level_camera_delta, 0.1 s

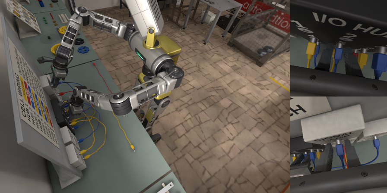R -468 672 560, -46 84 -28, -53 0 85, 25. L -388 816 429, -45 85 -28, -53 0 85, 25. Base. Camera 1743, 7 80 60, 100 -8 0

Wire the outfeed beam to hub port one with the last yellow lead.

R502497502500500500500 L502496502500500500500 B500500500
